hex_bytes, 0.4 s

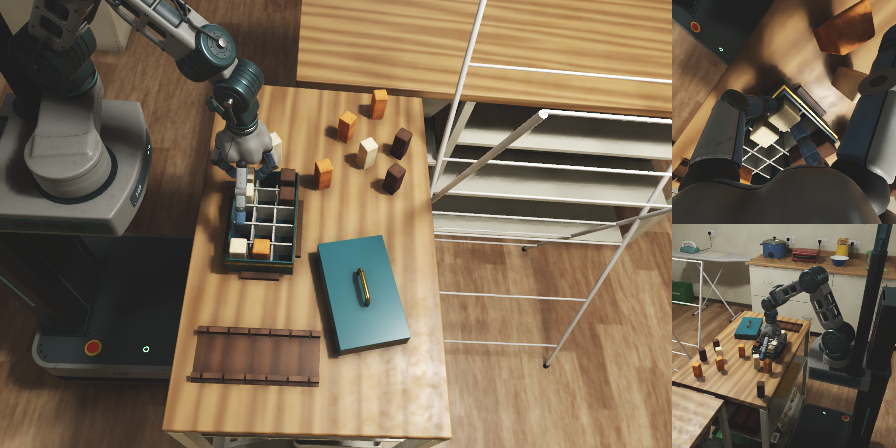R -101 930 641, 0 100 1, 100 0 -2, 31, tips 0 -25 157, 127 0 135, 0 25 158, -126 0 136. Base. Camera 1011, 9 87 49, 100 -10 0

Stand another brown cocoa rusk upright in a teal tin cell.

8DF7CE5EF7FF7FF7C8B1A80079C7FC7E480081C80086480381B80081B800800800
